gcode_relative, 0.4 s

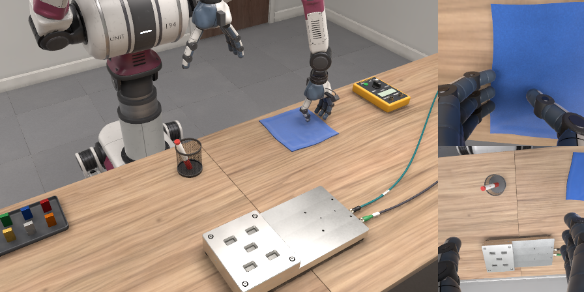R 453 80 410, 0 0 -100, 0 100 0, 126, tips 0 -75 145, 23 74 147, 0 74 147, -23 74 147. L 402 530 34, 0 6 -100, -3 -100 -6, 39, tips 0 29 145, 23 -28 147, 0 -28 147, -23 -28 147. Camera 1339 -414 920, -68 39 -62, 51 86 -1

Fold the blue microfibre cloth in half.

T2 G91 G1 X-0.6 Y-0.7 Z-10.4 A0.0 B0.0 C0.0 S39.9
